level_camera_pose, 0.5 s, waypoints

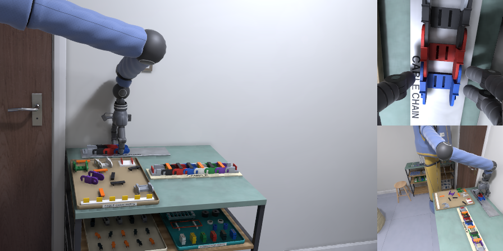R -260 679 1825, 1 100 2, -34 -1 94, 73, tips 0 -48 177, 15 47 178, -15 47 178. Base. Camera 717, 3 29 96, 100 -10 0
R435670706501600502466499594073t500500500i500500500m500500500 B500500500

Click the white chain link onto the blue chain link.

R435662705501600501462499593073m500501500
